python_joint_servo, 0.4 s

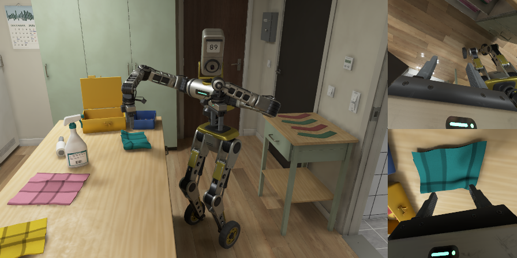R joints 114 26 -117 74 -67 86 60, 528 -178 139, -3 -7 -100, 33 94 -7, 77. L joints 104 71 -75 112 105 -114 21, 359 330 222, 0 1 -100, -40 -92 -1, 70. Torso joints 422. Base. Camera 1404 1195 746, -66 -65 -37, -70 71 1
right.servo_j([1.989, 0.455, -2.041, 1.285, -1.163, 1.493, 1.052])
right.gripper.move(0.077)
left.servo_j([1.817, 1.244, -1.315, 1.954, 1.839, -1.992, 0.364])
left.gripper.move(0.070)
torso.move(0.422)
base.move(0.000, 0.000, 0.000)

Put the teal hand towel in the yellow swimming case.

right.servo_j([1.901, 0.278, -2.062, 1.180, -1.150, 1.460, 1.323])
